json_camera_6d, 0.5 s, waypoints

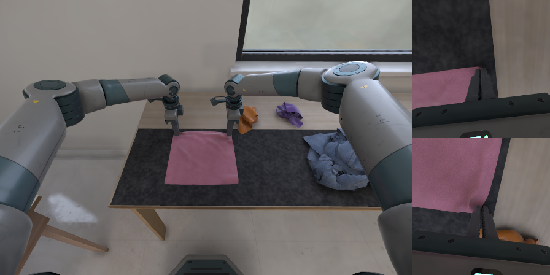R 113 -27 848, 0 65 76, 0 -76 65, 6. L -146 -26 848, 0 66 75, 0 -75 66, 3. Base. Head 0 49. Camera 639, 0 -66 -75
{"right": {"position": [0.113, -0.027, 0.848], "rotation": [-1.000, 0.000, -0.001, -0.001, -0.758, 0.652], "gripper": 0.006}, "left": {"position": [-0.146, -0.026, 0.848], "rotation": [-1.000, -0.004, 0.003, 0.005, -0.754, 0.657], "gripper": 0.003}, "base": [0.000, 0.000, 0.000], "head": [0.000, 0.851]}

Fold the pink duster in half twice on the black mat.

{"right": {"position": [0.113, -0.040, 0.855], "rotation": [-1.000, -0.001, 0.006, 0.004, -0.755, 0.656], "gripper": 0.003}, "left": {"position": [-0.146, -0.025, 0.851], "rotation": [-1.000, 0.001, 0.003, 0.001, -0.757, 0.654], "gripper": 0.005}, "base": [0.000, 0.000, 0.000], "head": [-0.001, 0.851]}
